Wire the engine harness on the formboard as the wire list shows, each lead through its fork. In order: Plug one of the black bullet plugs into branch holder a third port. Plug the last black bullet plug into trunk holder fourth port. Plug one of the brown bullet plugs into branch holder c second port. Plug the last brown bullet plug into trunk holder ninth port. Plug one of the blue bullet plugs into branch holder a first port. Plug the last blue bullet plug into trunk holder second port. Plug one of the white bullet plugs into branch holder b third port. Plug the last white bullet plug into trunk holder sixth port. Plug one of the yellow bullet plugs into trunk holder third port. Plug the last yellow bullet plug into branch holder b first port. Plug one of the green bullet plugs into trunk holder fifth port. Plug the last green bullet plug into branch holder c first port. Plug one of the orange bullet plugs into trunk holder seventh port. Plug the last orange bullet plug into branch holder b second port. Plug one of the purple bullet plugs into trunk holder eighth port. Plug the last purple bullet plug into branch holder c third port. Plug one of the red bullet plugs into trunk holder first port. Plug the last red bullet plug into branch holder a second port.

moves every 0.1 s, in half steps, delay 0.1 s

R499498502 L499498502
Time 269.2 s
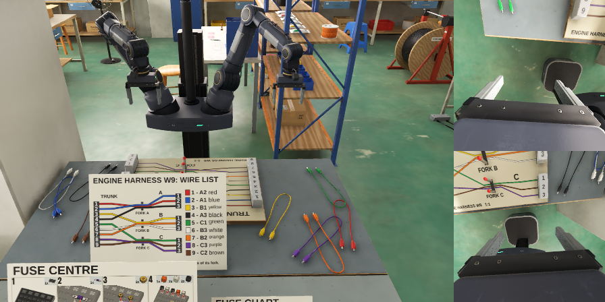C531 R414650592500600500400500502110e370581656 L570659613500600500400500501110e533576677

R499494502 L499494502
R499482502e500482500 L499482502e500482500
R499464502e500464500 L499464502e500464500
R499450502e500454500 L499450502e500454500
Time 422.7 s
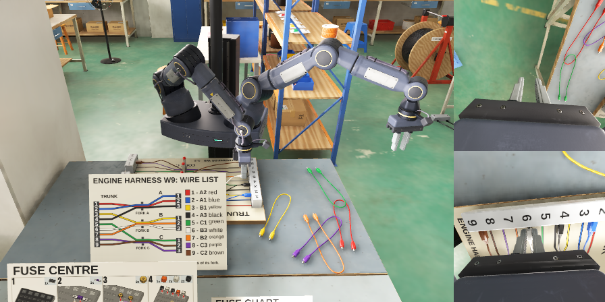C531 R518709541504600500500500400011e465591555 L657664518500600500401500488023e590586556

R499498502499500497500
hold
hold
R498498503
hold
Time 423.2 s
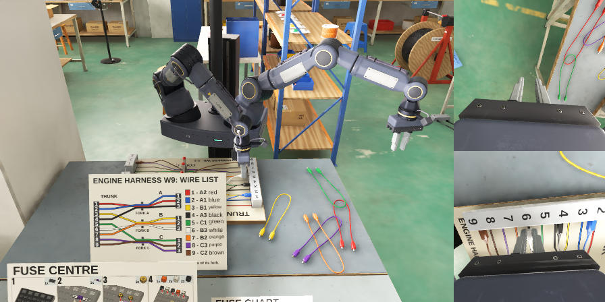C531 R518709541505600500500500400011e465591555 L656664518500600500401500488023e590586556

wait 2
R501500503
R502502504
R507500504
R508498502
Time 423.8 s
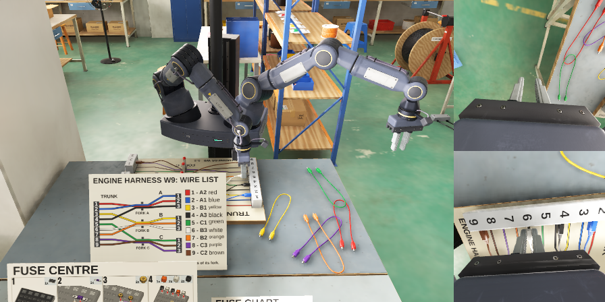C531 R519709541505600500500500400011e466591555 L656664518500600500401500488023e590586556

R511498502
R512498503
R515498502
R517498503
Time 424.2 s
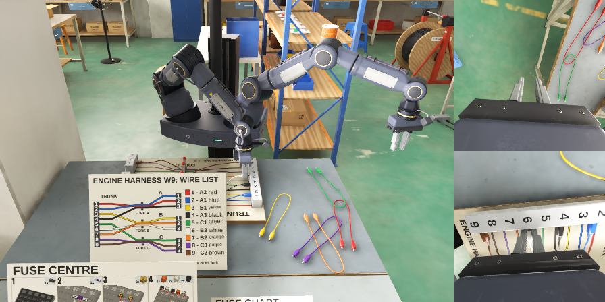C531 R520709541504600500500500400011e467592555 L656664518500600500401500488023e590586555

R519500504
R517500503
hold
R512500503
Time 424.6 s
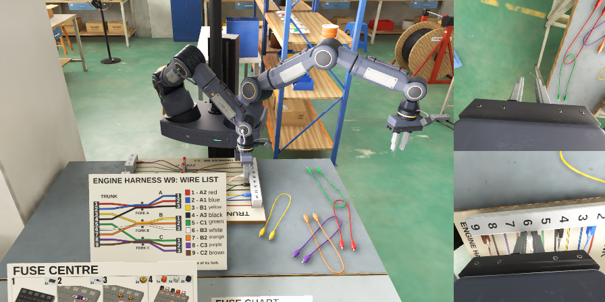C531 R521709541503600500500500400011e468593555 L656664518500600500401500488023e590586555

R508500502
R502500504
hold
R501500503
hold
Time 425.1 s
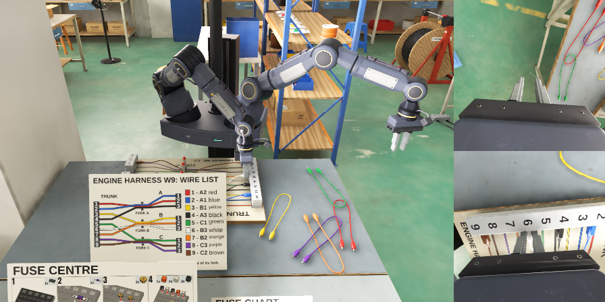C531 R521709541504600500500500400011e467592555 L657664518500600500401500488023e590586556

hold
R499498502500500500500
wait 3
R499498502500500500514 L475502494500502500500
R499494502498500499512 L450510482500506500500
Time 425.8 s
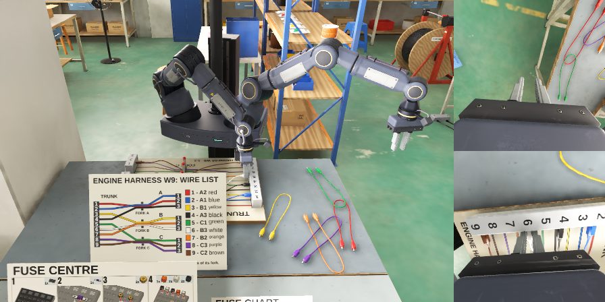C531 R521709541504600500500500400011e467592555 L657664518500600500401500488023e590586556

R498476503499500497500 L425514469500510500500
R495452504 L411518462500512500500
R487422506500502500500 L396520456500514500500
R473402510500506500500 L392522451500514500500
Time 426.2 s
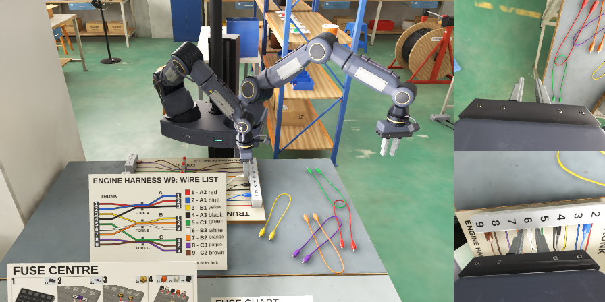C531 R520702541505600500500500400023e463586557 L640668511500600500400500495023e581578554

R447404515500512500500 L392520451500514500500
R419416519500520500500 L389520452500514500500
R398438525502526501500 L386520452500514500500
R391458530502530501500 L389520452499514502500
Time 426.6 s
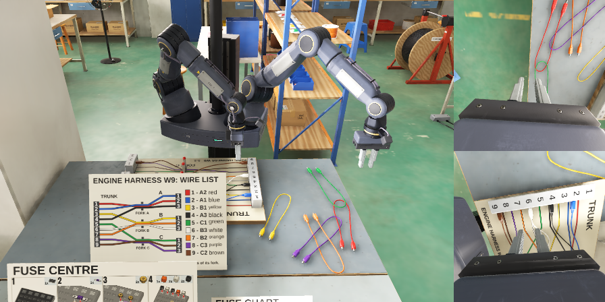C531 R508683544506600499489499401023e447571566 L617673500500600500400500505023e573574552

R384470530501530503500 L391522453499514502500
R380470528501530503500 L391522455500514500500
R381470524502530501500 L390522457500514500500
R378470524502530501500 L387522455500514500500
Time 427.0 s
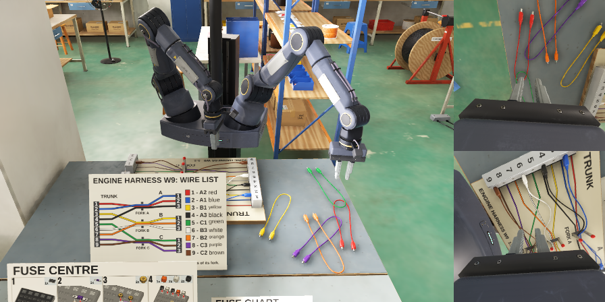C531 R483676549504600498468499405023e429561579 L594678489500600500401500516023e566574546

R383468527501530503500 L390522454500514500500
R382466529501530503500 L390524454499514502500
R384468530502530501500 L389522456497514501500
R384470530502530501500 L389520459498516499500
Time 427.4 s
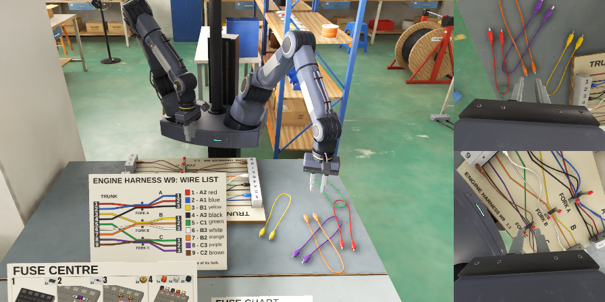C531 R462670554503600498450500413023e417557592 L574682481500600501403500525023e560576541

R385472531501530503500 L395526458500514500500
R386470534501530503500 L399536455500514500500
R384468533502532501500 L406546458500512500500
R384466530502532501500 L420548466499510502500
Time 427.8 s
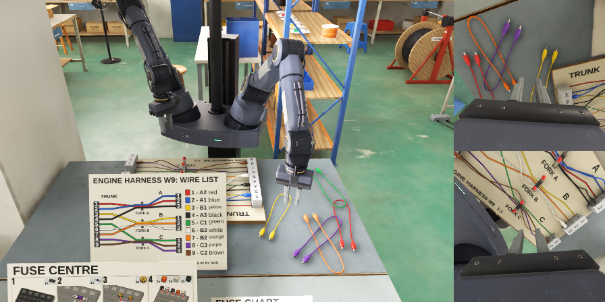C531 R438664560502600497432500426023e408555614 L551689471500600501406500535023e550581532

R380468528501530503500 L442544477499508502500
R385468528501528503500 L463530487
R385468531502530501500 L483516497498502499500
R385468531502530501500 L496504500
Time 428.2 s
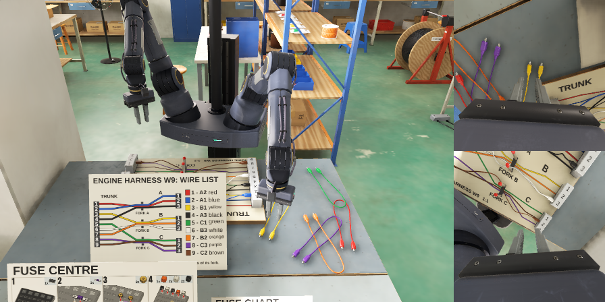C531 R410657567502600498416500445023e409555635 L538698465500600501408500540023e543589525

R384468530502530504500
R382468529502530504500
R377466529502530501500
R377464529502530501500
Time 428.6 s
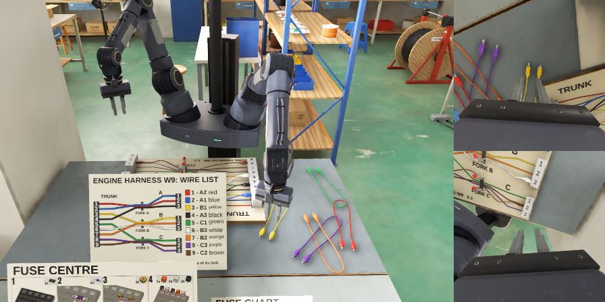C531 R389651572501600498407500463023e411555639 L538699465500600500409500540023e543589525

R382466529502530504500
R385466528502530504500
R394470525502528501500
R404476519502524501500
